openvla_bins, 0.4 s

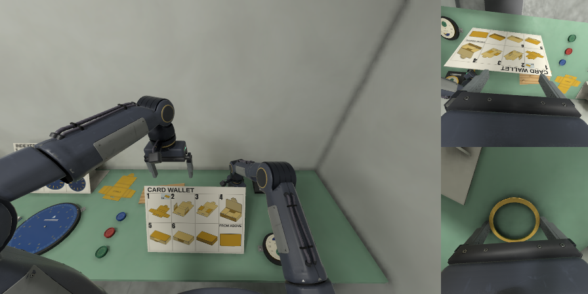R 87 276 891, 0 80 60, -58 -49 65, 107. L -161 90 510, 0 80 60, -100 0 0, 110. Base. Camera 1621, 0 -80 -60

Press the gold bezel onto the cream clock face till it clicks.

128 106 112 128 128 128 226 128 128 128 128 128 128 255 128 128 128
